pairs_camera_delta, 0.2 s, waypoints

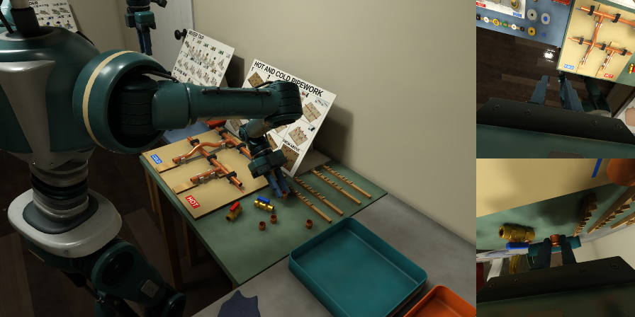R 133 100 971, 45 88 -18, 82 -33 47, 19. L -298 -351 1049, -1 82 58, 57 48 -67, 30. Base. Camera 683, 1 -82 -58

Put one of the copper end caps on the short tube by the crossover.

R: position x=-6 y=-26 z=-2 rotation rx=+4.5 ry=-1.3 rz=+2.8 grip=-19 | L: position x=+0 y=+0 z=+0 rotation rx=+0.0 ry=+0.0 rz=+0.0 | base forward=+0 left=+0 turn_left=+0.0
